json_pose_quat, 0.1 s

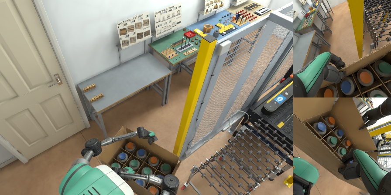R 235 60 330, -20 -26 -94, 98 1 -21, 0, tips 16 41 123, 24 55 124, 6 54 124, -10 43 56, -22 42 51. L 546 61 331, -22 -17 -96, -98 0 22, 0, tips 15 -39 123, 24 -52 123, 5 -53 124, -10 -46 59, -22 -42 51. Base. Camera -92 -272 1765, 54 32 -78, 52 -85 1
{"right": {"position": [0.235, 0.060, 0.330], "rotation": [0.020, 0.685, 0.709, -0.165], "gripper": 0.000, "thumb": [0.016, 0.041, 0.123], "index": [0.024, 0.055, 0.124], "middle": [0.006, 0.054, 0.124], "ring": [-0.010, 0.043, 0.056], "little": [-0.022, 0.042, 0.051]}, "left": {"position": [0.546, 0.061, 0.331], "rotation": [0.139, 0.707, -0.693, -0.017], "gripper": 0.000, "thumb": [0.015, -0.039, 0.123], "index": [0.024, -0.052, 0.123], "middle": [0.005, -0.053, 0.124], "ring": [-0.010, -0.046, 0.059], "little": [-0.022, -0.042, 0.051]}, "base": [0.000, 0.000, 0.000]}

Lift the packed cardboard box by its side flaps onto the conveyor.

{"right": {"position": [0.233, 0.061, 0.334], "rotation": [0.020, 0.685, 0.709, -0.166], "thumb": [0.016, 0.074, 0.105], "index": [0.021, 0.041, 0.117], "middle": [0.004, 0.036, 0.112], "ring": [-0.011, 0.042, 0.056], "little": [-0.021, 0.041, 0.051]}, "left": {"position": [0.545, 0.061, 0.336], "rotation": [0.137, 0.710, -0.691, -0.015], "thumb": [0.022, -0.077, 0.100], "index": [0.020, -0.041, 0.117], "middle": [0.005, -0.039, 0.115], "ring": [-0.010, -0.045, 0.058], "little": [-0.021, -0.042, 0.051]}, "base": [-0.030, -0.036, -0.068]}
